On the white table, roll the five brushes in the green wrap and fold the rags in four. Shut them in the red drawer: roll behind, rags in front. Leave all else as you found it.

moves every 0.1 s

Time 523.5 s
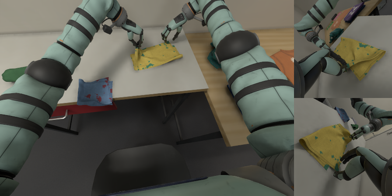C564 R530590380494599512405498470035t513515604i518563605m504563605e561549312 L490586359502600501402503483000t514459602i518452606m502461602e436560294 E492550

R499503494
R499504494
R499504495
R499503495
R499502495
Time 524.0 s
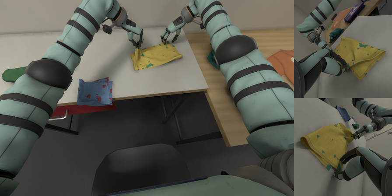C564 R529593379494599512405498470035t513515604i518563605m504563605e563552311 L490586359502600501402503483000t514459602i518452606m502461602e436560294 E492550

R500501495
R500502495
R499502496
R499502496t500501500
hold
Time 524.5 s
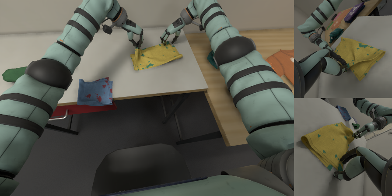C564 R529595380494599513405498470035t512515604i518563605m504563605e562552312 L490586359502600501402503483000t514459602i518452606m502461602e436560294 E492550

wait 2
Rt500503500i500497500m500497500
Rt500504500m500498500
Rt501513498i500492499m500496499
Rt502523495i500486497m500493498
Rm500493498
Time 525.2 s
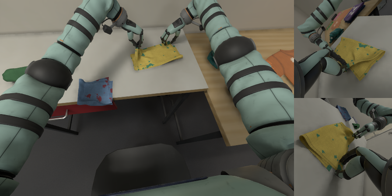C564 R529595379494599512405498470019t513525603i518556604m504558604e562552312 L490586359502600501402503483000t514459602i518452606m502461602e436560294 E492550

Rt502516495i500489497m500493498
Rt501509497i500493498m500494499
hold
Rt501508497i499493498m500496499
Rt501510496i499491497m500495499
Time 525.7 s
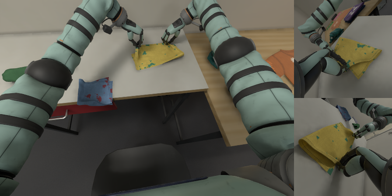C564 R529595379494599512405498470000t514537600i518549603m504550603e562552311 L490586359502600501402503483000t514459602i518452606m502461602e436560294 E492550

Rt501513494i499488496m500494499
Rt502517491i500485494m500493498
Rt503520490i500483493m500493497
Rt503522488i499482492m500492497
hold
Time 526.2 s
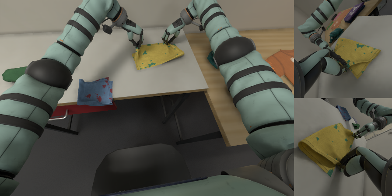C564 R529595379493599512405498470000t511537600i515548603m503547603e562552311 L490586359503600501402503483000t514459602i518452606m502461602e436560294 E492550

Rt505522488i501481491m501492497
R500501496t505523487i500480491 L499498498
R500501496500500499500
Rm500491497
Rt504524486m500491496
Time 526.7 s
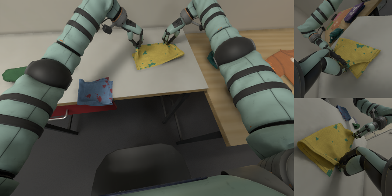C564 R529595379494599513405498469000t513537601i519546604m504546604e563552312 L490586359503600501402503483000t514459602i518452606m502461602e436560294 E492550

Ri497481490
Rt504525486m500491496
hold
Ri497480490
R501498496m500490495
R501495496
R500492497t504525485i497479489m500490495
R500490496
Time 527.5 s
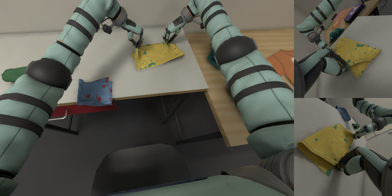C564 R529593379494599512405498469000t513538602i519546605m504545604e563552311 L490586359502600501402503483000t514459602i518452606m502461602e436560293 E492550

R500488494t504526485
R501487493i497479489
R501487493m500491495
R500488492m500490495
R501488492i497478488
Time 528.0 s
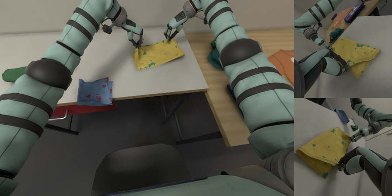C564 R530587377495599513405499470000t513538602i519546605m504545604e567553311 L490586359502600501402503483000t514459602i518452606m502461602e436560294 E492550

R501488493t505526484
R500492495
R500496496
hold
hold
hold
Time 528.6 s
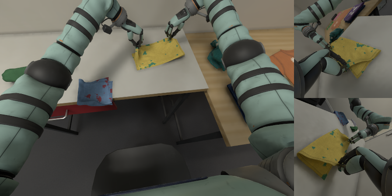C564 R530585376494599512405498470000t513538602i519546605m503544604e569553310 L490586359502600501402503483000t514459602i518452606m502461602e436560294 E492550

hold
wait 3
R501493490499501500500 L500493492501501500500
R503488484497502499500 L501487487502502500500
R504486482496502499500 L500484485503502501500
R504486481496502499500 L500484485
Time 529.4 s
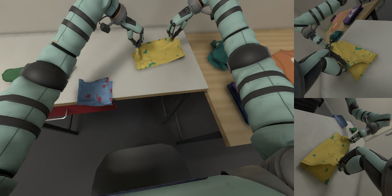C564 R532580370496600509404498472000t513538602i519546605m503544604e575556309 L490581354501600504401502485000t514459602i518452606m502461602e432561293 E492550

R502488481496502499500 L500485485502501500500
R502488481496502499500 L500486484502502500500
R502487478496503500500 L501487481500501500500
R503487474497505500500 L501488478498500499500
R504487471497505500500 L502488476497501499500
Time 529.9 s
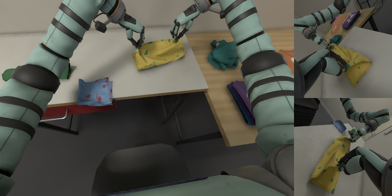C564 R534574359498600503402499479000t513539602i519546605m503544604e586558305 L491574344502600505401503486000t514459602i518452606m502461602e427562292 E492550

R504487470497505500500 L502488476497501500500
R504488470497505500500 L501488477497500500500
R504490470497505500500 L500489477497500499500
R503493472 L501492477
R502495474 L501496477
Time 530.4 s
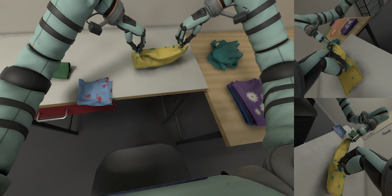C564 R536570343498600500401498486000t512539602i519546605m503544604e599558298 L492570332502600502401503487000t514459602i518452606m502461602e421562291 E492550

R502496474m501490495 L501498476e494507496
R502497473 L500498477
R501497473 L500497478
R500497473 L500497478
R501497473 L500498477
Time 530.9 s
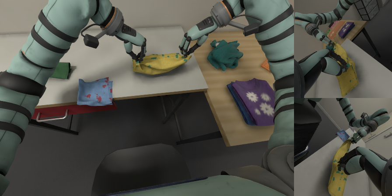C564 R537569329498600500401498486000t513539602i519546605m506545605e608559291 L492569320502600502401503487000t514459602i518452606m502461602e416564289 E492550

R502497474 L500498478
R501498483 L499498486
hold
R499499499
hold
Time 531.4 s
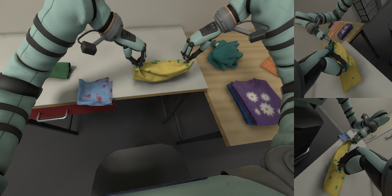C564 R538569324498600499401498486000t513539602i519546605m506545605e611558287 L492569316503600501401503487000t514459602i518452606m502461602e414564288 E492550

hold
hold
R499498499
R499498500
hold
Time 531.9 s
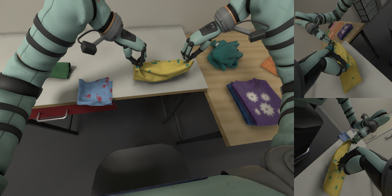C564 R538569324498600499401498486000t513539602i519546605m506545605e611558288 L492569316502600501401503487000t514459602i518452606m502461602e414564288 E492550

hold
hold
R500504502 L499503502
R500509505 L499508506
R500511507 L500510507
R500511508 L501510507
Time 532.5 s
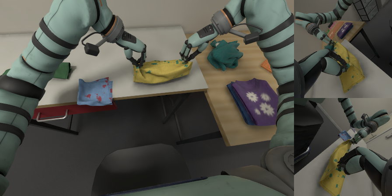C564 R538572327498600499401498486000t513539602i519546605m506545605e610561288 L493573318503600501401503487000t514459602i518452606m502461602e415566287 E492550

R499510507 L501510507e507511499
R499509507 L501509507e508511499
R498509510 L500509510
R497510512 L499509512
R497510513 L498510514
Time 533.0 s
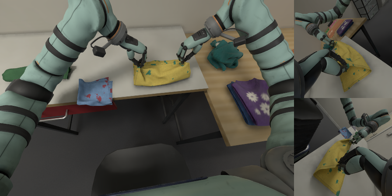C564 R537579332498600499401498486000t513539602i519546605m506545605e607565290 L493579324502600501401503487000t514459602i518452606m502461602e418571287 E492550

R497509515 L497510515
R497509514 L497509515
R498510513 L497508514
R499509512e488509506 L498508513
R498507510 L498508511
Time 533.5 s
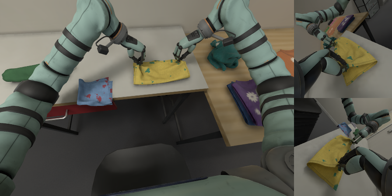C564 R536585340498600499401498486000t513539602i519546605m506545605e602568292 L492584332503600501401503487000t514459602i518452606m502461602e421572287 E492550

R498506510 L498508510
R497506510 L498507510
R498506510 L498507510
R499505509 L499507509
R499503505 L499504505
